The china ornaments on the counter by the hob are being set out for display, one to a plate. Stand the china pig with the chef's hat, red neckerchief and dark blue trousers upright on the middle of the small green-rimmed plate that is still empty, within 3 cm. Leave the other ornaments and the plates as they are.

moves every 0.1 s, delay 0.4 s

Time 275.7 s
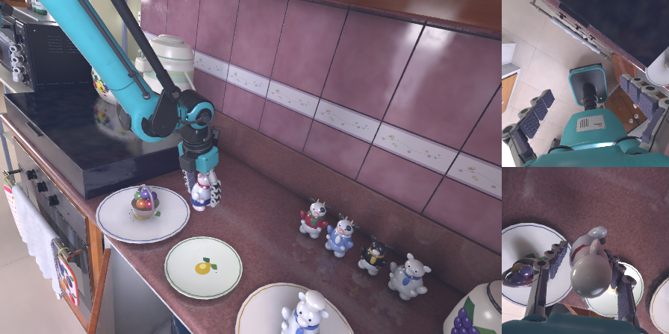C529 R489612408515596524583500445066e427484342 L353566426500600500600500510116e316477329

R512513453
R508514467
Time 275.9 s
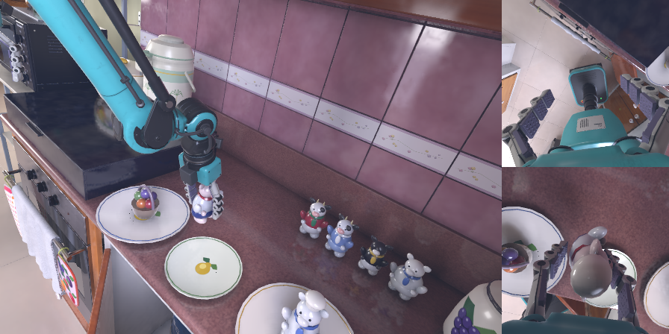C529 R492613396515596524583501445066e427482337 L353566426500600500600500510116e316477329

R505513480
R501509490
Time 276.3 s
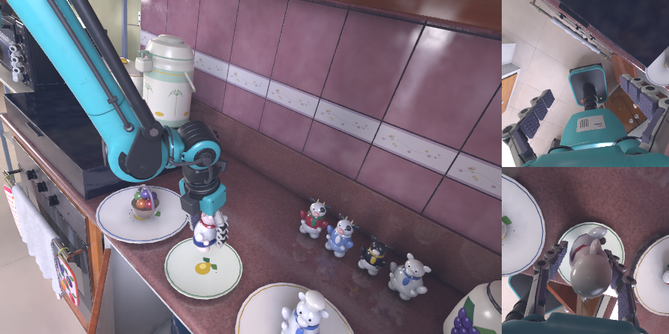C529 R497617377515596524583501445066e431483331 L353566426500600500600500510116e316477330

hold
hold
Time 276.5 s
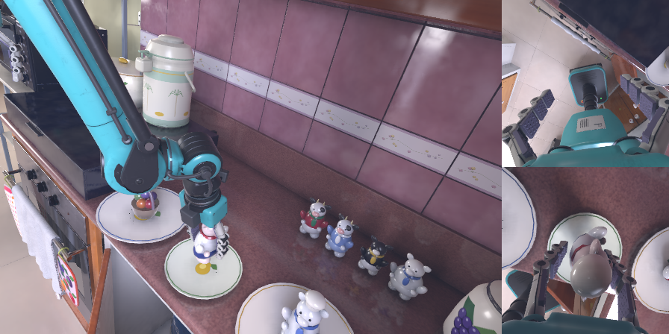C529 R498619373515596524583501445066e434484331 L353566426500600500600500510116e316477330

hold
hold
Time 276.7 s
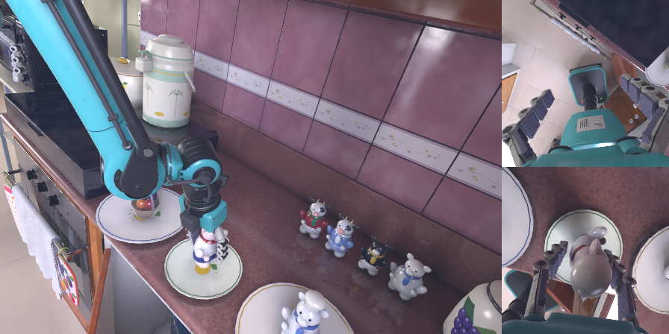C529 R498621372515596523583500445066e435484331 L353566426500600500600500510116e316477330

hold
R500498499
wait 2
R500502498
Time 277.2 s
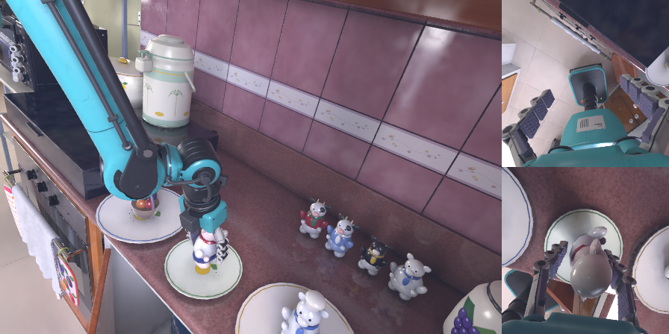C529 R498621372515596523583500445066e435484331 L353566426500600500600500510116e316477330

R501507497
R501511497
R501511497
R500509498
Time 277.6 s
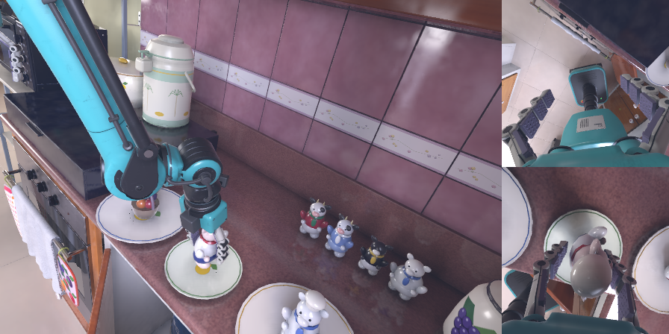C529 R498621372515596523583500445066e435485331 L353566426500600500600500510116e316477330

R499506499
R499503499
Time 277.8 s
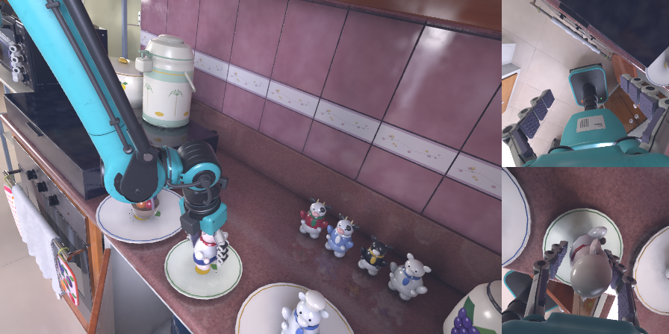C529 R498623372515596523583500445066e437485332 L353566426500600500600500510116e316477330

hold
hold
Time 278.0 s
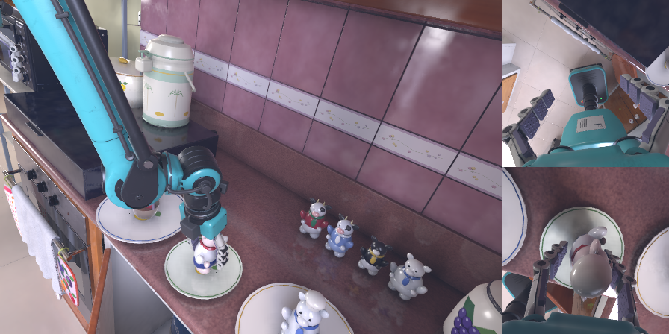C529 R499625372515596523583500445066e439487332 L353566426500600500600500510116e316477330

hold
R499498499500500500540
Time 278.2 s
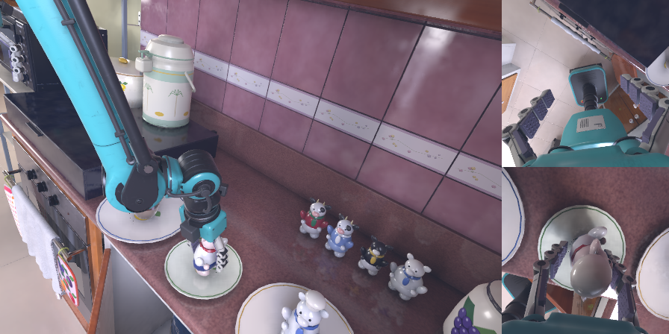C529 R499626372515596523583500445066e440488333 L353566426500600500600500510116e316477330

R499498499500500500540
R499498499500500500540
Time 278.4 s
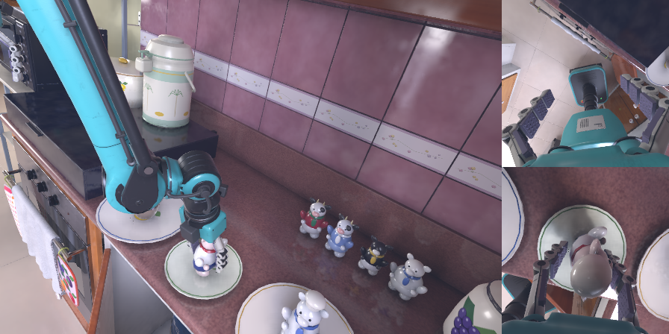C529 R499627372515596523583500445066e441488333 L353566426500600500600500510116e316477330

R499498499500500500540
hold
hold
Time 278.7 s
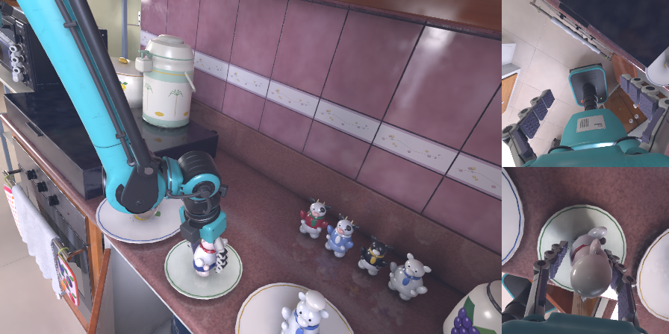C529 R499627372515596523583500445069e441488333 L353566426500600500600500510116e316477330

R499497499
R498491497
